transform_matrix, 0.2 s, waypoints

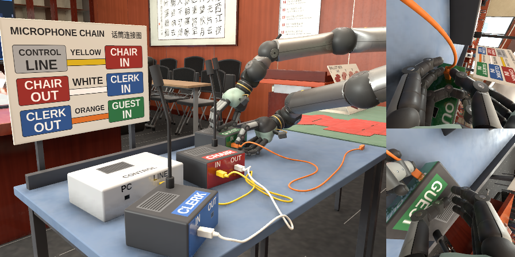R 805 9 875, 47 34 -81, 68 45 58, 2, tips 0 -10 144, 23 10 147, 0 10 147, -23 10 147. L 722 36 829, 64 69 -33, 23 24 95, 8, tips 0 7 143, 23 -23 147, 0 -19 149, -23 19 112. Base. Camera 496 1141 1135, 33 -92 -22, -94 -33 0
right matrix: -0.568 0.676 0.470 0.805 0.823 0.452 0.345 0.009 0.020 0.582 -0.813 0.875; gripper: 0.002; thumb: 0.000 -0.010 0.144; index: 0.023 0.010 0.147; middle: 0.000 0.010 0.147; ring: -0.023 0.010 0.147
left matrix: -0.730 0.227 0.644 0.722 0.683 0.235 0.692 0.036 0.006 0.945 -0.327 0.829; gripper: 0.008; thumb: 0.000 0.007 0.143; index: 0.023 -0.023 0.147; middle: 0.000 -0.019 0.149; ring: -0.023 0.019 0.112
base: 0.000 0.000 0.000

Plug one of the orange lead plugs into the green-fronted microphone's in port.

right matrix: -0.570 0.683 0.457 0.804 0.821 0.455 0.344 0.010 0.027 0.572 -0.820 0.862; gripper: 0.024; thumb: 0.000 -0.031 0.150
left matrix: -0.729 0.227 0.646 0.723 0.684 0.237 0.690 0.035 0.004 0.945 -0.328 0.828; gripper: 0.000; thumb: 0.000 -0.001 0.139; middle: 0.000 -0.005 0.145
